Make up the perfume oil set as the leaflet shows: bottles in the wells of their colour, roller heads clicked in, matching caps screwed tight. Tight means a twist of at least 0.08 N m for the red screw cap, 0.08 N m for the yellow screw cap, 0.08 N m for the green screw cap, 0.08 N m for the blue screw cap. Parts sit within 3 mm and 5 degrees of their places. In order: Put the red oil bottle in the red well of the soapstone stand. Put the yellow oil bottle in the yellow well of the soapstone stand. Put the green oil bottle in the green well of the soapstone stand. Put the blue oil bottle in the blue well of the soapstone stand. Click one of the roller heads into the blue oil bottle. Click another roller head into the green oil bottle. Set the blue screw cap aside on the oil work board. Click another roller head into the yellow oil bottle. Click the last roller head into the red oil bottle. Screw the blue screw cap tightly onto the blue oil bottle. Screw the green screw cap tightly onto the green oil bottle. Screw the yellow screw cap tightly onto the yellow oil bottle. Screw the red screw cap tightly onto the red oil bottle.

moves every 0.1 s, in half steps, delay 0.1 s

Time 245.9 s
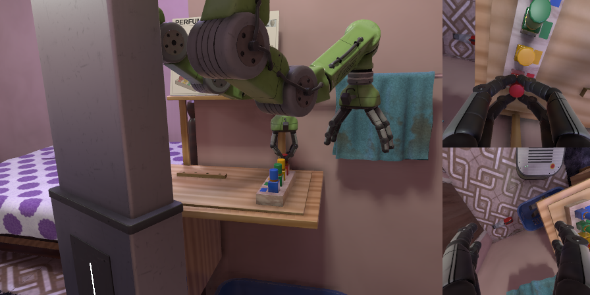C514 R589558484503600502425501566126t518426647i518574647m482574647r482426647e533517431 L555587568501600500405501530000t519508647i518493647m482494647r482510647e494514521

L496500499500608500500t500487494i500520490m500520490r500481491
L497500500500608500500t499480488i500531481m500529481r500470483
L497498500500608500500t499479488i500532480m500530480r500469482
L498498499500608500500r500470482
L498500499500608500500
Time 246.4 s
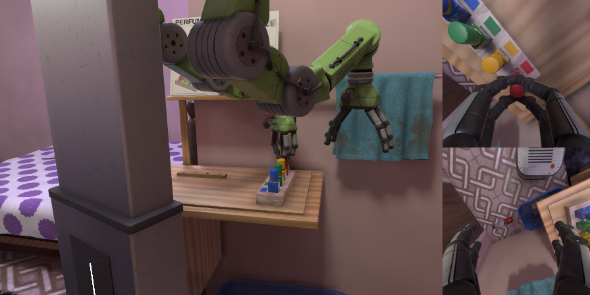C514 R589558484503600502425501566126t518426647i518574647m482574647r482426647e533517431 L555588568501600499471501596000t519505646i518496646m482497646r482507645e495513521

L498500499501608498500
L497500497501608498500
L497500497500606500500
L498500499500608500500
L498500499501608498500
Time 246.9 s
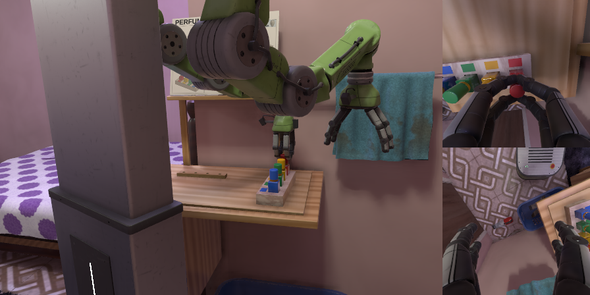C514 R589558484503600502425501566126t518426647i518574647m482574647r482426647e533517431 L555588568500600499562501579000t519505646i518496646m482497646r482507645e495511522

L498500499501608498500
L497502497500608500500
L498502499500608500500
L498502499500608500500
L497502497500608500500
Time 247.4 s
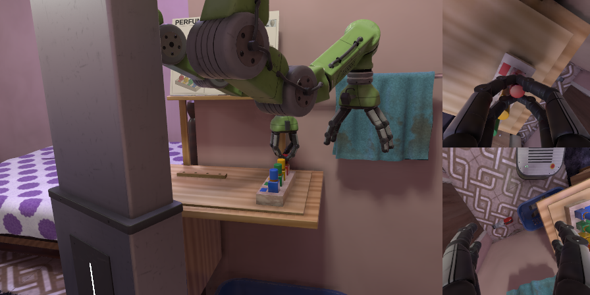C514 R589558484503600502425501566126t518426647i518574647m482574647r482426647e533517431 L555588568499600500600501504000t519505645i518495646m482497646r482507645e495510522

L497502497501608498500
L497502497500608500500t499485492i500528483m500523486r500474485
L497502497500608500500t499484491i500530481m500525484r500472483
L497502497500610500500t499484490i500533478m500526482r500469481
L498502496500610500500
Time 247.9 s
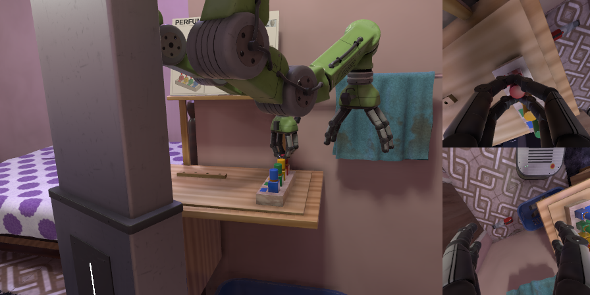C514 R589558484503600502425501566126t518426647i518574647m482574647r482426647e533517431 L555589569500600500552501415000t519502644i518494647m482500644r482508646e496508522

L498502496500608500500t499487493i500529482m500522486r500472484
L497502497500600500500t499487493i500532480m500523485r500470482
L497500500500566500500t499488493i500531480m500521486r500471483
Lt499487492i500534478m500524484r500469481
L497500497t499486491i500535476r500467479
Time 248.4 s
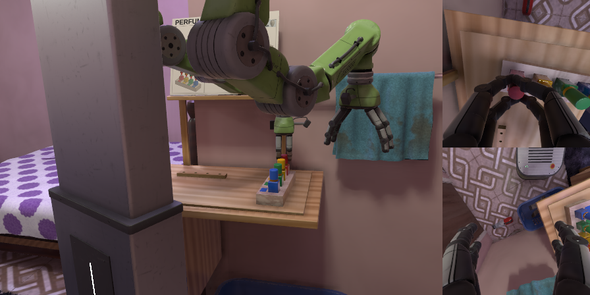C514 R589558484503600502425501566126t518426647i518574647m482574647r482426647e533517431 L555589568500600501478501403000t520499643i518492648m482502643r482510647e496507522

hold
Lt499486492
L497496497
L497492497t499487492i500536477
L497492497t499494496i500526484m500515490r500475486
L498492499t499508501i500506494m500495499r500494495
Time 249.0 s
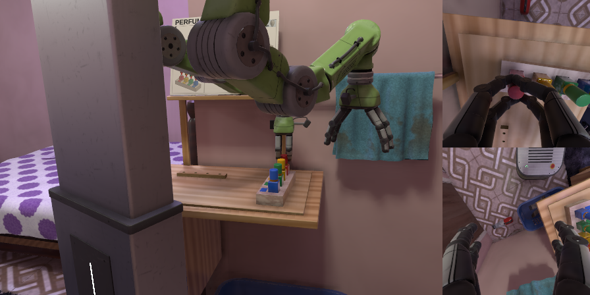C514 R589558484503600502425501566126t518426647i518574647m482574647r482426647e533517431 L555589568500600501478500402000t520500643i518492648m482501644r482510647e496507522

Lt499518504i500491498m500481503r500507499
Lt499518504i500490499m500481504r500509500
Lt499514503i500491500m500482504
Lt499505500i500495499m500486502
Lt500501500i500498500m500495501
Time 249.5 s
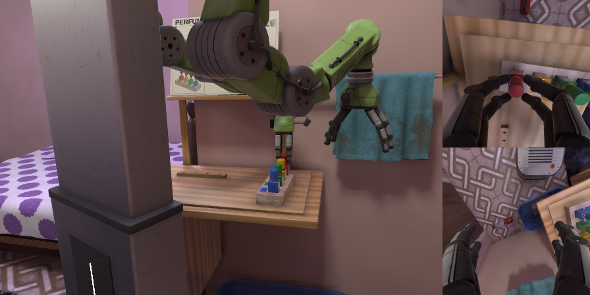C514 R589558484503600502425501566126t518426647i518574647m482574647r482426647e533517431 L555588568500600501478501403023t518520647i518481647m482481647r482519647e496507522

Lm500499500
Li500501500m500502500
hold
hold
L495480496
L494462489500498500500
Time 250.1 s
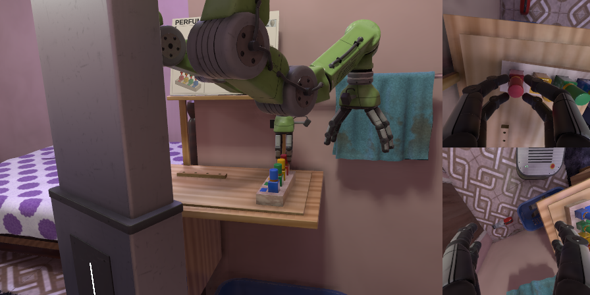C514 R589558484503600502425501566126t518426647i518574647m482574647r482426647e533517431 L555588568500600501478501403023t519519647i518480647m482480647r482519647e495507522

L487442475498490499500
L477432462500482500500t500503500i500497500m500497500r500503500
L464428444500472500500t500508500i500492500m500492500r500509500
L454434431499464502500t500513500i500487500m500487500r500514500
L453448430499464502500t500515500i500484500m500484500r500516500
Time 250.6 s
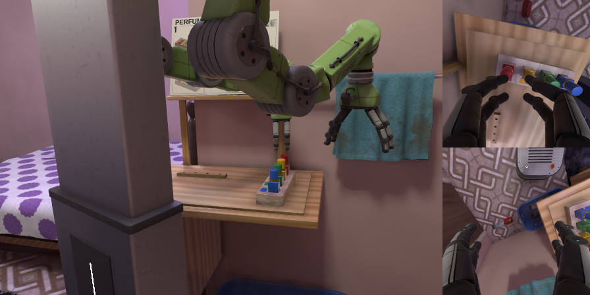C514 R589558484503600502425501566126t518426647i518574647m482574647r482426647e533517431 L550573559501600501493501400033t519525647i518476647m482476647r482524647e485511511

L459462440499468502500
L470484455497476503500
L481498467497484503500
L490504484i500499500
hold
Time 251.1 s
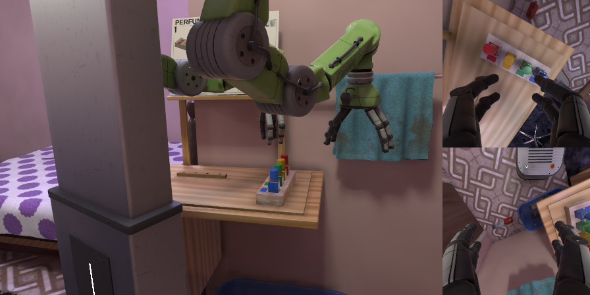C514 R589558484503600502425501566126t518426647i518574647m482574647r482426647e533517431 L542566548500600501514501401059t519537647i518462647m482462647r482538647e477514504

hold
hold
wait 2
L497500497
L498502499
hold
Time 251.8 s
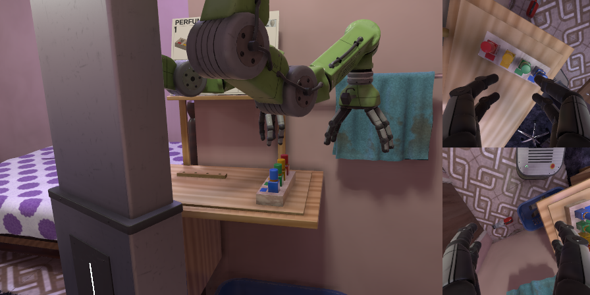C514 R589558484503600502425501566126t518426647i518574647m482574647r482426647e533517431 L541567547500600500514500401060t519538647i518462647m482462647r482538647e477514504

hold
hold
hold
hold
hold
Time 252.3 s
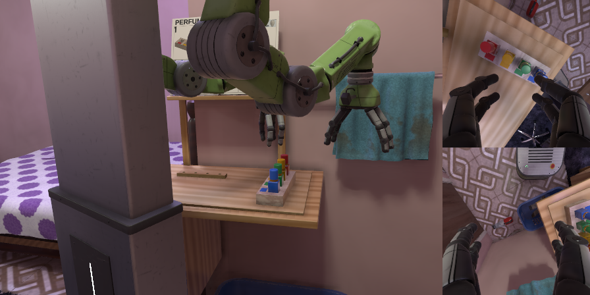C514 R589558484503600502425501566126t518426647i518574647m482574647r482426647e533517431 L541567547500600500514500401060t519538647i518462647m482462647r482538647e477514504

hold
hold
hold
hold
hold
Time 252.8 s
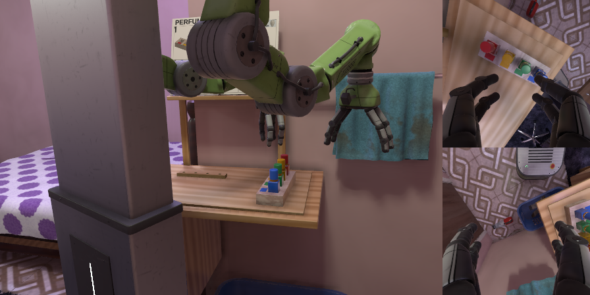C514 R589558484503600502425501566126t518426647i518574647m482574647r482426647e533517431 L541567547500600500514500401060t519538647i518462647m482462647r482538647e477514504

done
